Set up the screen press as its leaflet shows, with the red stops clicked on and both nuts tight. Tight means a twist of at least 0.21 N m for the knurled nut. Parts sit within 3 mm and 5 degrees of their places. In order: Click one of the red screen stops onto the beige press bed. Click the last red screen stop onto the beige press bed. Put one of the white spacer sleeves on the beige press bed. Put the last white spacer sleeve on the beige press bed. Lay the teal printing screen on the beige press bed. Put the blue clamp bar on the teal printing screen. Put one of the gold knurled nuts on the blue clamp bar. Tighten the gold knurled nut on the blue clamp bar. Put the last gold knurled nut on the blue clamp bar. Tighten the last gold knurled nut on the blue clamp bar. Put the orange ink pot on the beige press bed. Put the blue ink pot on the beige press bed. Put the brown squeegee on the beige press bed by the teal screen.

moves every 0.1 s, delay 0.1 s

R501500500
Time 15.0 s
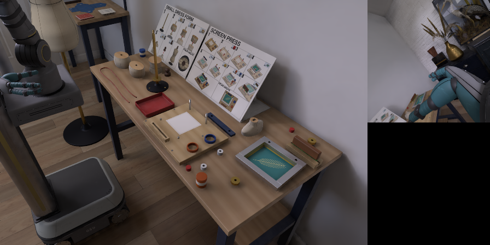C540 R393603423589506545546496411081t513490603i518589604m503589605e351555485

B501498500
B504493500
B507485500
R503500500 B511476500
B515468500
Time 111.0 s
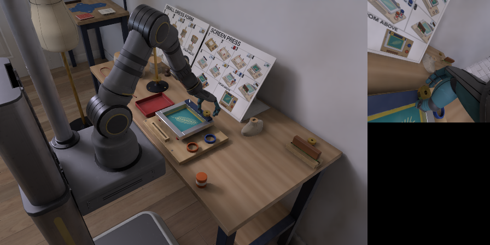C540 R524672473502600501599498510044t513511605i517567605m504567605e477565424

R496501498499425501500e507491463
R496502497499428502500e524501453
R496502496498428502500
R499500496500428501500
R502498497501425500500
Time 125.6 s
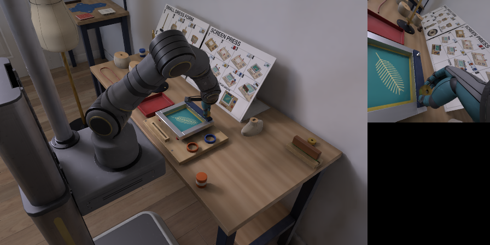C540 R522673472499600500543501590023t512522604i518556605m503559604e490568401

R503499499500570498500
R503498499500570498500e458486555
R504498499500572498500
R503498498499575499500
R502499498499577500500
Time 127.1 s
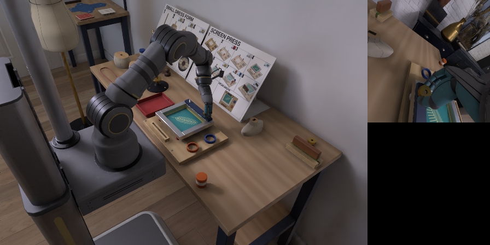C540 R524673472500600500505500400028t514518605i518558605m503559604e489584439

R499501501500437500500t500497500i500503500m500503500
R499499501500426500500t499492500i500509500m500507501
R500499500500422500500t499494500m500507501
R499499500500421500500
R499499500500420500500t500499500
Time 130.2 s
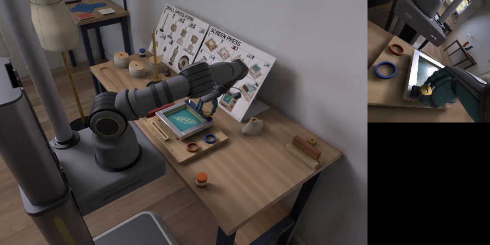C540 R524673471500600500400500496023t514523604i518558605m503558605e509600415

R499499500500546500500
R500499500500562500500t501524491
R500499500500570500500t501523492i499486496
R500499500500573500500t501525491i499485496
R500499500501574500500
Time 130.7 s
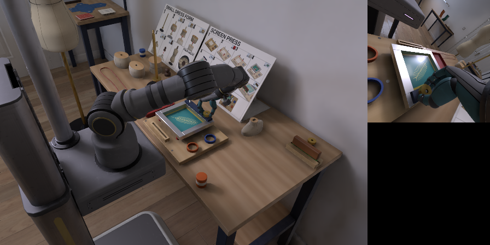C540 R523673471500600500426501568022t515523604i518557605m503557605e507591400

R501499500501574500500t500525490
R501499499501574500500
R501499500501574500500
R501499499500571500500
R502499499501563500500
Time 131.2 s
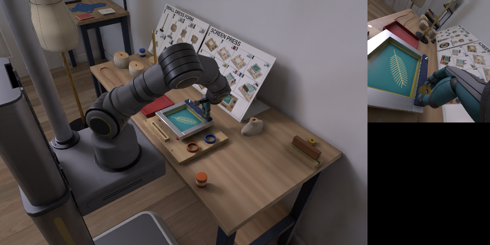C540 R522673472500600500503500600022t514523604i518557605m502557605e495574395

R502499499500554500500
R502499499500547499500
R502499499500543499500t499522492i499487496
R502499499500542499500t499517494i500490497m501491497
R502499499500542499500e467487543
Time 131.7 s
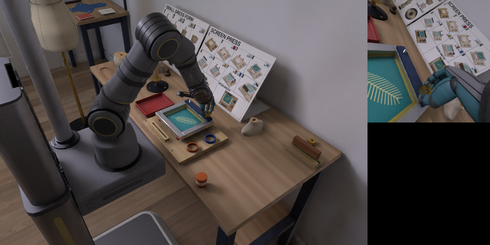C540 R522673472500600500562500578022t514523604i518557605m502558605e483564409

R502499499500542499500t499520493i499488496m501490497
R502499499500542499500t500522492
R502499499500542500500t500521493m501490497
R502499498500542500500t501524491i499487496m501489496
R501500498499543500500t502526491
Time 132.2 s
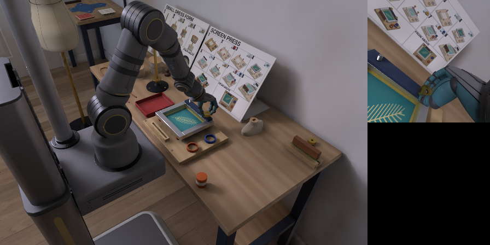C540 R523673473500600501594499535023t512522604i518556605m503558605e474562422

R501500498499543500500i499487496
R501500498499542501500
R501500498499542501500t504526490
R501500498500542501500
R500500498499542500500t507527490
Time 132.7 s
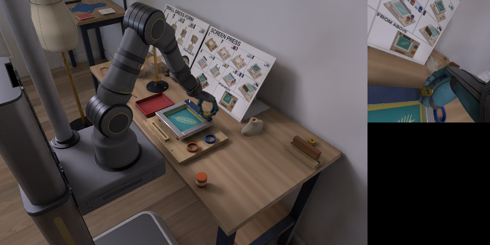C540 R524673473500600500597500476023t508522604i519555605m504559605e476566428

R500499497500543500500
R500499497499540500500
R500499497500533501500t510527490m500487495
R499499497500525501500
R500499499500500500500t513527490
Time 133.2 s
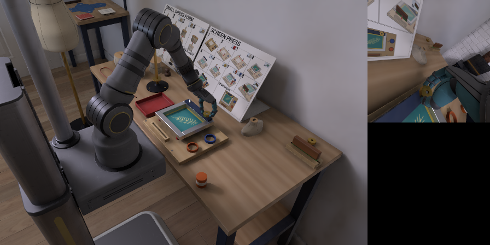C540 R524673473500600500578500438022t506522604i520555605m504559606e479571434

hold
hold
R500499499t514527490m500486495
hold
hold
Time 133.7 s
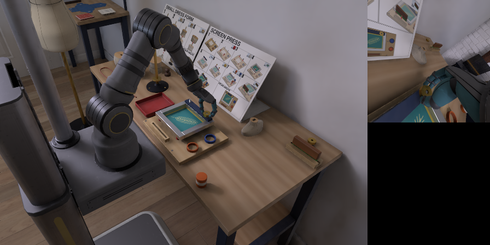C540 R524673473501600500583499444023t511522604i520555605m504559606e479571433

Rt514527489
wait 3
Rt507516496i498493498m500492498
R501499499t500501500i500499500m500499500
R501498499t500499500i500501500m500501500
Rt500499500i500502500m500501500
Rt501499500i500502500m500502500
Rt501498500i500502500m500503500
Rt501492499i499508500m500507499
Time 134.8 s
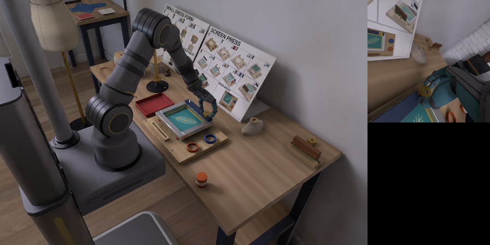C540 R524673473501600500583499444030t511518605i520559605m504562606e479571433

Rt501488499i498511500m500509499
Rt501492500i498508500m500506500
Rm500502500
Ri499501500
Rt500501500
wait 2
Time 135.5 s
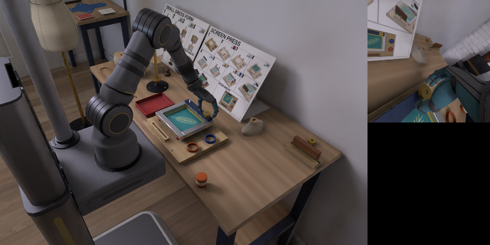C540 R524673473501600500583499444047t512509604i518569605m503569605e479571433

R502494499501499499500
R506480497501498497500
R514469492503497493500
R528464485504494489500
R541466480505492485500
R551470477505490482500
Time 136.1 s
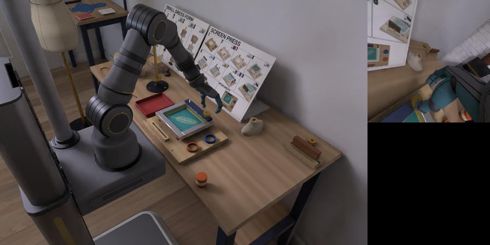C540 R533662469512599504586492449047t512509604i518569605m503569605e475565428

R557474476505490480500
R560477475505490479500
R562481475505490479500
R562484475504490479500
R562487475504490479500
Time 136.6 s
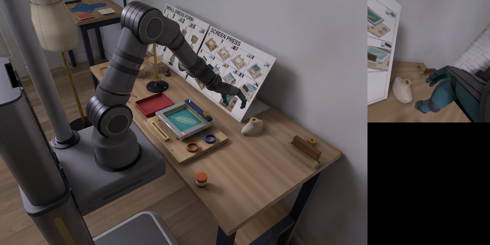C540 R554654461534593512587473458047t512509604i518569605m503569605e475563423

R563491474503490479500
R560497474503491480500
R553504476502492481500
R540508482502494485500
R525507489
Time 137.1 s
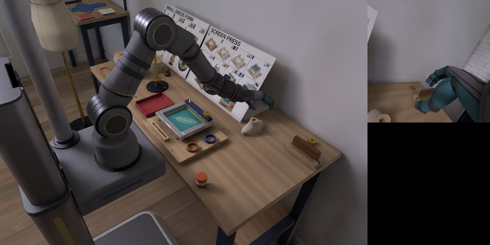C540 R575653452554582520582453467047t512509604i518569605m503569605e484568422

hold
R505502498501499497500
hold
hold
hold
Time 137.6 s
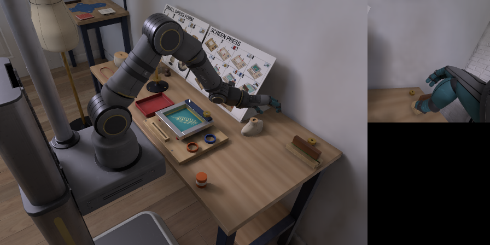C540 R579654451558579522580450468047t512509604i518569605m503569605e487570422

hold
B503500500
B514501501
B531502502
B546503502
B554503502
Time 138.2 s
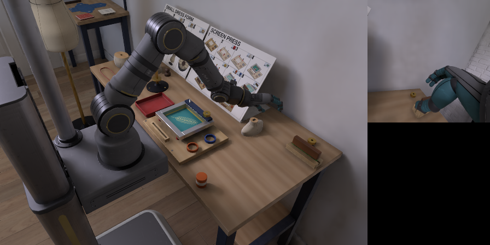C540 R586654458558578522580450468047t512509604i518569605m503569605e495571429

B553503503
B546503503
B533502502
hold
hold
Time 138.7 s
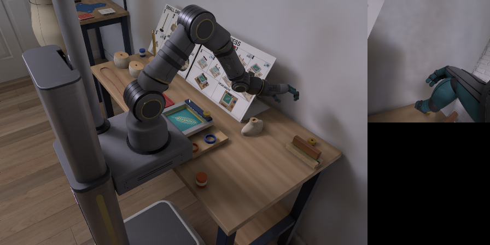C540 R603654472557579522581450469047t512509604i518569605m503569605e510570441

hold
hold
hold
hold
hold
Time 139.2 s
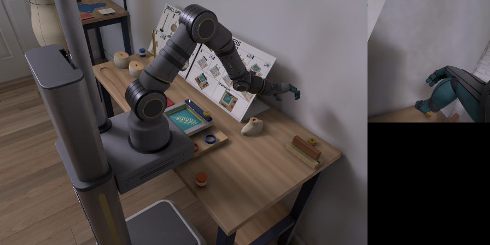C540 R602654471558579522581450469047t512509604i518569605m503569605e510570441

R497498483496497504500
R494497466493495508500
R495496447489491513500
R500499436487489516500
R514505437486488518500
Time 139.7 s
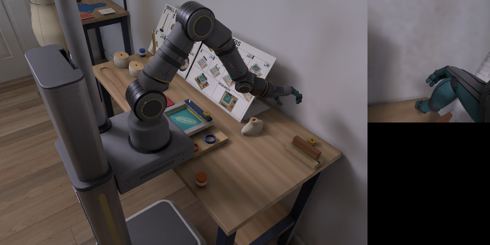C540 R600653459548586519587456479047t512509604i518569605m503569605e507566435

R529513443486487519500
R546523460487488520500
R558533476488490520500
R561544491490495521500
R557553501491500521500
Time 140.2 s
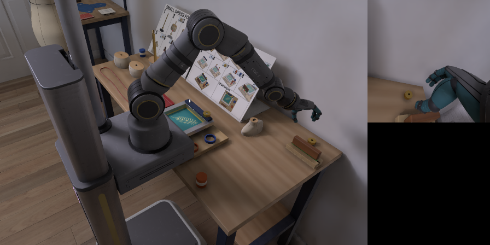C540 R617664443519598508598481498047t512509604i518569605m503569605e518574430

R545558508492505520500
R531557511493508518500
R517542511494507512500
R508525509
hold
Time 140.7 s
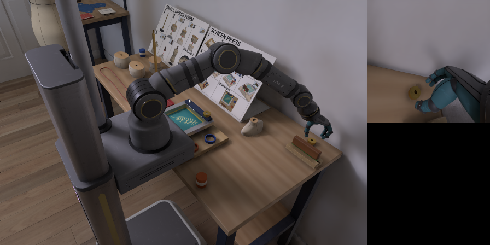C540 R626682446500600500600500491047t512509604i518569605m503569605e530598442

hold
hold
hold
R499506502
R499513503t500503500i500497500m500497500
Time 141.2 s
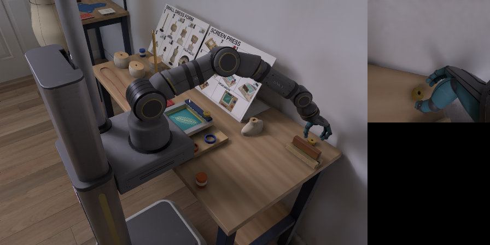C540 R626683446500600499600499491047t512510604i518569605m503569605e530600443

R499518503i500498500m500499500
R500518502t501507500i500495500m500498500
R500513500t500504500i500496500m500496500
R500508500t500504500i500495500m500495500
Rt500504500i500495500m500495500
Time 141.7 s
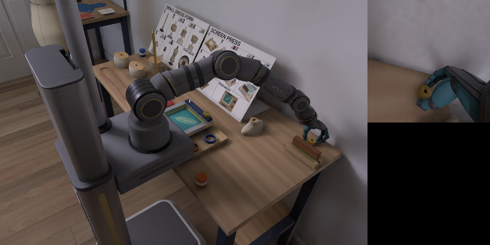C540 R626688447501600499600499491035t513516604i518563605m504564605e531604443

R500501500i500495500m500495500
Rt500504500i500495500m500495500
Rt500504500i500495500m500495500
Rt500504500i500499500m500495500
Rt500499500i500501500m500495500
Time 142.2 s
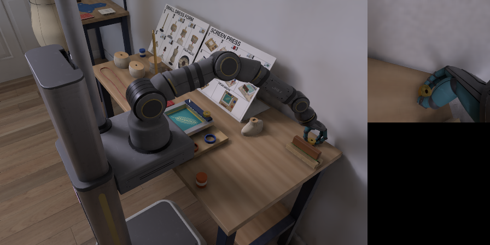C540 R626688447501600499600499491027t513519605i518559606m504558606e531604443

Rt500505499i500496499m500499499
Rt501511497i500492498m500497498
hold
hold
R496486498501498497500t500510498i499493498
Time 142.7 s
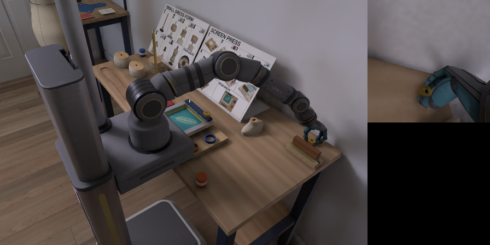C540 R626688447501600499600499491025t513520604i518557605m503557605e531604443

R491472496501496492500t500509498
R481459492502494486500i499494499
R471453489501492482500
R462451486501491479500
R458450486500490478500t500510498i500493498
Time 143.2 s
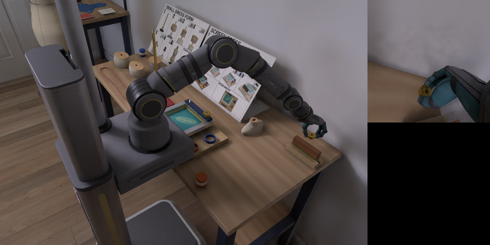C540 R620675444517599502599483497025t513520604i518557605m503557605e525585437

R456451485500490477500t500511498i500492498m500496499
R455453485499489476500t500512498
R453456484499489476500
R452460483499490477500t501512497
R455473483499491479500
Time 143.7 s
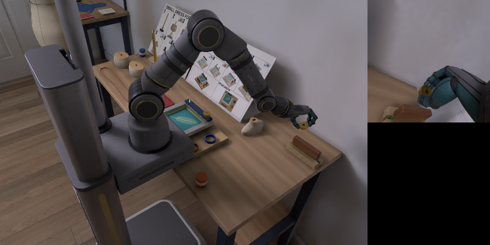C540 R603656437548587505587451511024t513520604i518556605m503557605e511567424

R461486484499492482500
R473496488499495487500
hold
R494500497
Rt500507499i499495499m501497499
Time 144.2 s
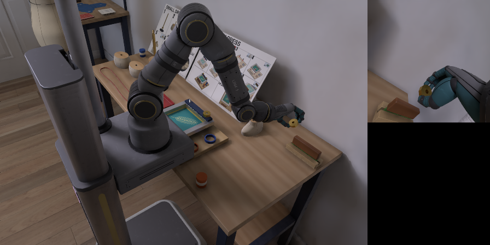C540 R594654434560580507578440517024t513520604i518556605m503558605e507564421

hold
hold
Rt501509498
B499505500
B497514500
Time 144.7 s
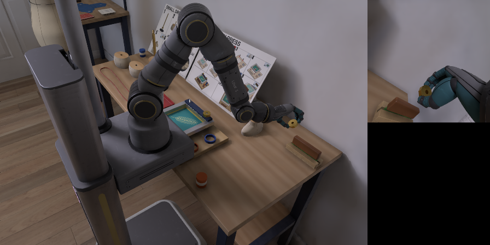C540 R594654434560580507578440516025t513520604i518557605m504557605e507564422

R499499501 B495525499
B492535499
B490544499
Rt500509498i500494498 B488552499
Rt500511497i500493498m500496499 B487559498
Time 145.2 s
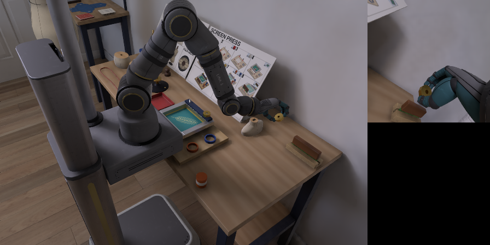C540 R581654446560580507578440516025t513520604i518556605m504557605e493564434

Rt501512497 B486564498
B485569498
B485571499
B484572499
B484571498
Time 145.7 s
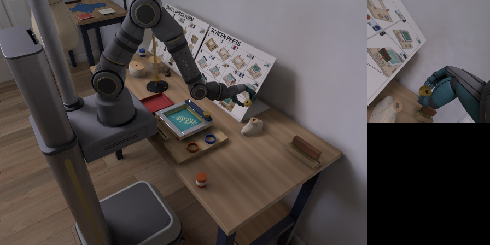C540 R555654470560580506578440516024t513520604i518556605m504557605e468564458

B485569498
B486565498
B487559499
B489552499
B491544499
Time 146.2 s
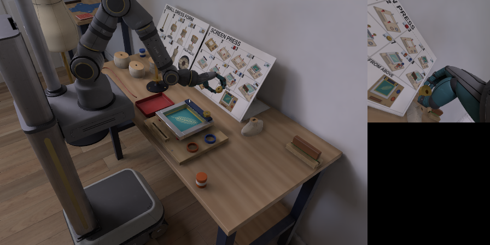C540 R532654492560580506578440515024t513520604i518556605m504557605e445564481

B492535499
B494525499
B497514500
hold
hold
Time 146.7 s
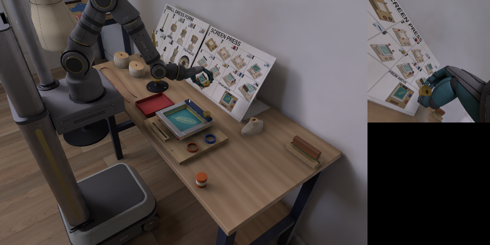C540 R524654500560580506578440515024t513520604i518556605m504557605e437564489

hold
hold
R497500511499499505500
R494501522498498510500
R488502534496497515500
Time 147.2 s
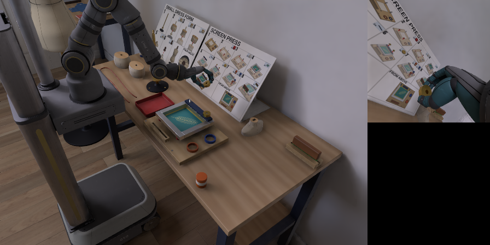C540 R524654501557582506580443516024t513520604i518556605m504557605e436563489

R483503540496496519500
R476507538495495521500
R472511529496495522500
R471514508496495523500
R475517487496495523500
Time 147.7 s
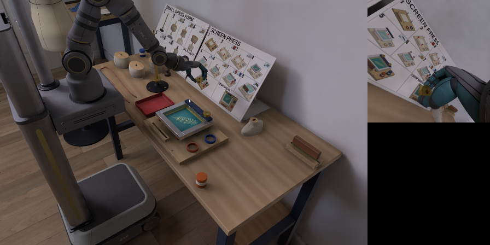C540 R513658513531595503592469524024t513520604i518556605m504557605e429560492

R481518469496495523500
R486519460496495523500
R491520459497495521500
R494520464497495518500
R497515475498488513500
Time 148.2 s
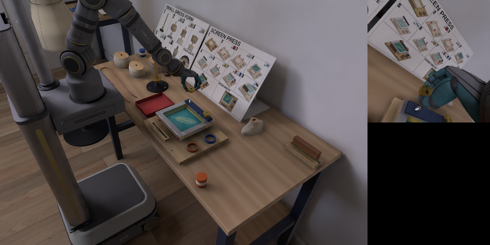C540 R507666500504600500595496532024t513520604i518556605m504557605e431561479

R499508485498480507500e505530418
R501501493500472502500e500540412
R503496496501468499500e497547419
R503495498501459499500e498564419
R502496499501447499500e502581426
